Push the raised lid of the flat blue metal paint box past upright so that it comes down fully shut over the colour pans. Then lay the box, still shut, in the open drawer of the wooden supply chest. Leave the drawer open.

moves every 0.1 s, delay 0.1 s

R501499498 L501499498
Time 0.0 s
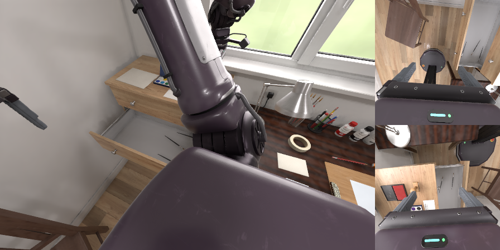C550 R528581379500600500461500408110e488491314 L419556281500600500539500592110e458481202

R500499500500499500500
R499500502501496499500
R498501503502495499500
R497501503502495499500
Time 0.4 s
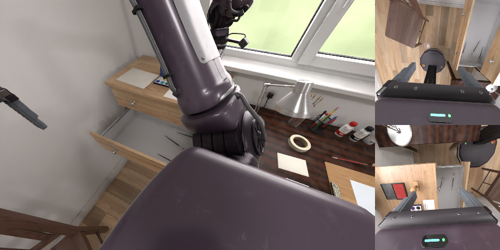C550 R527581380501600501464501407110e487491315 L419556281500600500539500592110e458481202

R496501505502493499500
R495501508503489498500
R494502511504486497500
R492503514504484497500
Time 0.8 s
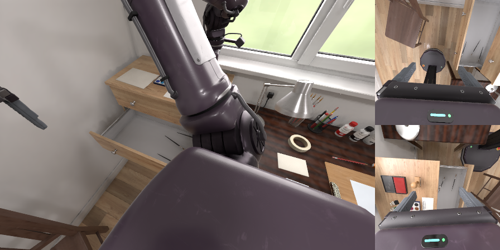C550 R525582383503600505477505403110e484493315 L419556281500600500539500592110e458481202

R491504515504483497500
R491504515505483497500
R491503514505483496500
R491503514505483496500
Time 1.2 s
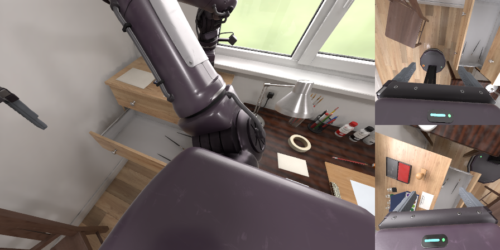C550 R521584390506599512504512401110e480497316 L419556281500600500539500592110e458481202

R491503514505483497500
R491503515505483497500
R491503515505483497500
R491503515505483497500
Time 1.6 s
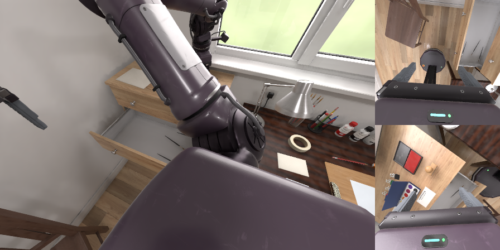C550 R517586396507598520527517405110e476501318 L419556281500600500539500592110e458481202

R490503515505483496500
R490503514505483496500
R490503514505483497500
R490503515505483497500
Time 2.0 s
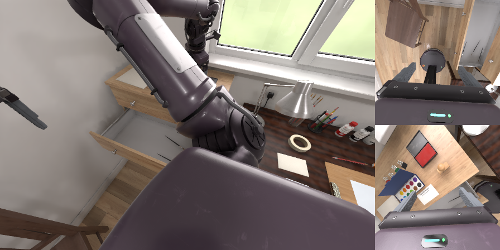C550 R512588404506595529554522419110e472505319 L419556281500600500539500592110e458481202

R491503515504483497500
R491503514504483497500
R490503514505483497500
R489502514505483496500
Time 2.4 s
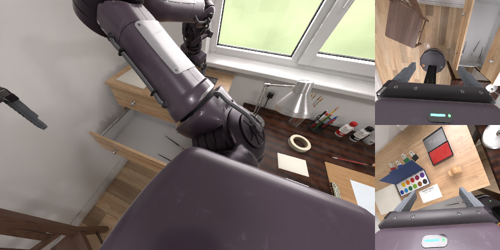C550 R508589411502594535572523435110e471509322 L419556281500600500539500592110e458481202

R490502514505483496500 L500500498
R490503514505482497500
R490503514505482497500
R490503514505483497500
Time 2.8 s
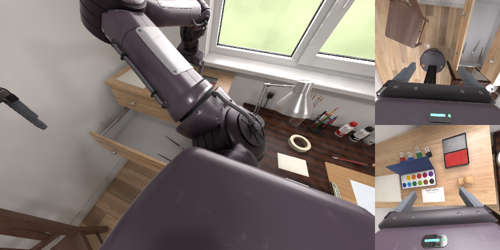C550 R503591419496590542590522462110e471512324 L419556281500600500539500592110e458481202

R489503514505483497500
R489503514504483497500
R489502514504483497500
R490503514505483497500
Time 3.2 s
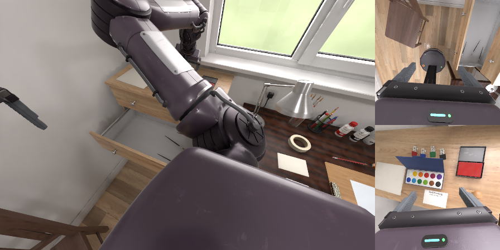C550 R497593425489588546597519488110e471516328 L419556280500600500539500592110e458481202

R490503513505483497500 L501499498
R489503513505483497500
R489502513505483497500
R489503513505483496500
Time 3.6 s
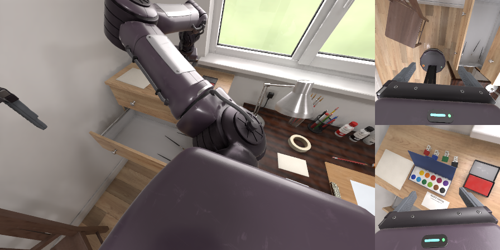C550 R492595432480585548598514515110e474519333 L419556280500600500539500592110e458481201

R489503513505483496500
R489503513505483497500
R490502513504483497500
R490502512504483497500
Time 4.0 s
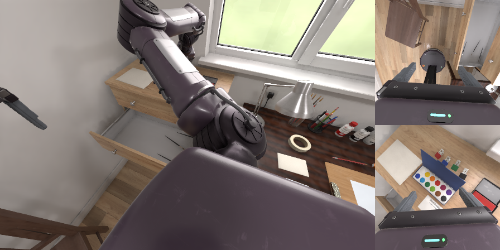C550 R487597439473583548591507541110e477524338 L419556280500600500539500592110e458481201

R491502510504485497500
R493502508504488498500
R495500505503492499500
hold
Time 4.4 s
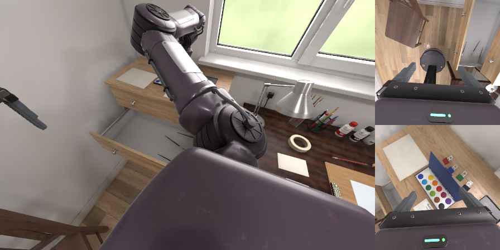C551 R483599443466582546581500559110e481527342 L419556280500600500539500592110e458481201

hold
hold
hold
hold
R501498497
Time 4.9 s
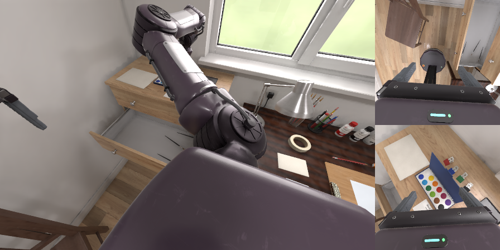C550 R483598444466582546580500560110e482528343 L419556280500600500539500592110e458481201

hold
hold
hold
R505508508
R509519518
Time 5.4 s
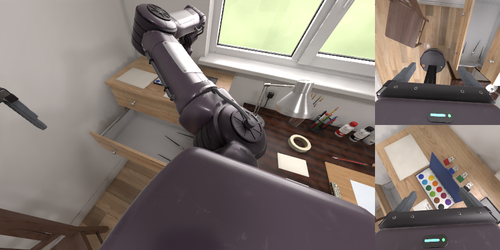C551 R483598443466582546580500560110e482528343 L419556280500600500539500592110e458481201

R507524521
R500523517
R494516507
R490509495
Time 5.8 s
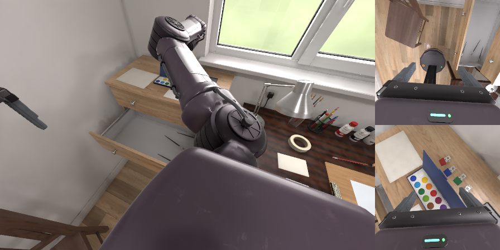C551 R485608452466582546580500560110e490535349 L419556280500600500539500592110e458481201

R488500483
R488495474
R488497471
R489502471
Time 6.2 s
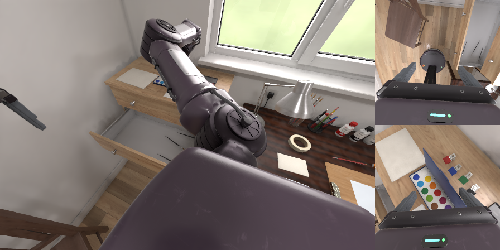C551 R480610447465582546580500560110e483534346 L419556280500600500539500592110e458481201

R490507472e480496485
R490511473
R491514476
R493515480500499500500
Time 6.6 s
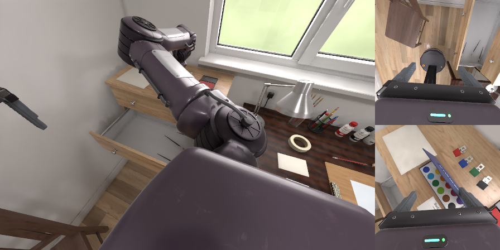C550 R476612436466582546580500560110e473532337 L419556280500600500539500592110e458481201

R497509490500496500500
R502503501500493500500
R507500509500489500500
R509500513500486500500
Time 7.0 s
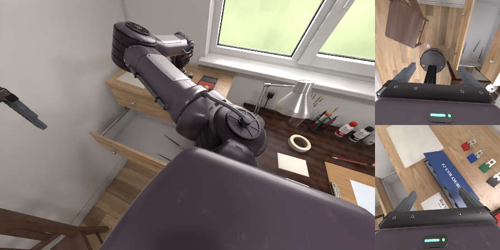C550 R473617431464582545577500563110e471534337 L419556280500600500539500592110e458481202

R510500515500484500500
R509499514500483500500
R509499514500483500500
R510500513500483500500
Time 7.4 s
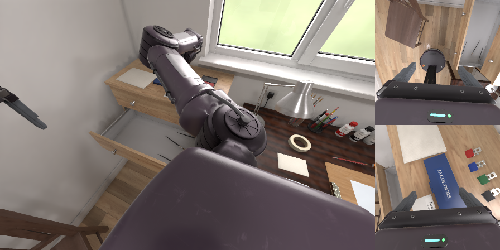C551 R477618438454582534559500581110e485539347 L419556280500600500539500592110e458481201

R509499510501486500500
R507498507501489500500
hold
hold
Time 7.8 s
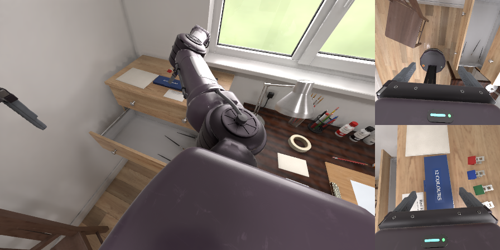C551 R480619443448582524540499592110e504546356 L419556280500600500539500592110e458481201

R498498497
hold
R501499497
hold
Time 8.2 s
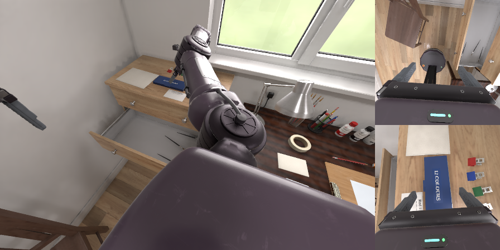C551 R480618444448582523539499592110e506547356 L419556280500600500539500592110e458481201

R501500497
R499508497
R498516497
R499518497
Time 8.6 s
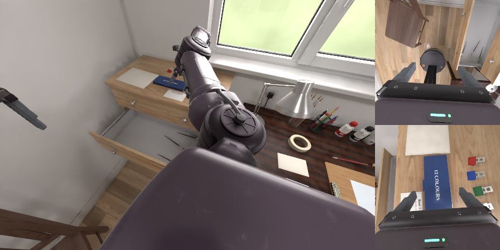C551 R480620444448582523539499592110e506548356 L419556280500600500539500592110e458481201

R500516497
R501514497
R502513497
R501507497
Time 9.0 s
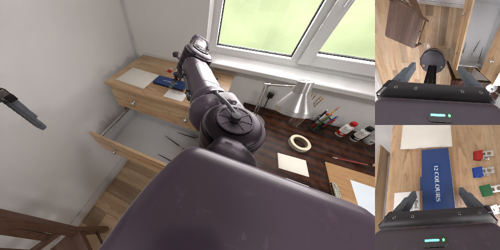C551 R480627444448582523539499592110e508553356 L419556280500600500539500592110e458481201

R501501496
hold
R500498496500500500460
R500498497500500500460
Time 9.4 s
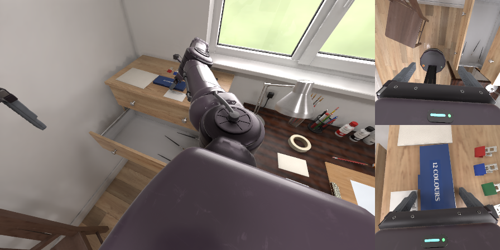C551 R480631444448582523540499592110e508555356 L419556280500600500539500592110e458481201

R501498497500500500460
hold
hold
R500498496500500500460
